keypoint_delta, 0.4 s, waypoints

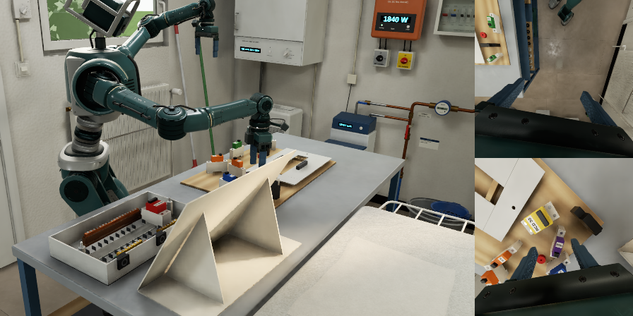R 85 517 1383, -1 100 0, 33 0 -94, 65. L -133 232 2042, 0 100 0, -70 0 72, 110. Base. Camera 624, 1 34 94, 100 -4 0

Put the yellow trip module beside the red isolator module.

R536510530478499489523500513 L500500500 B500500500
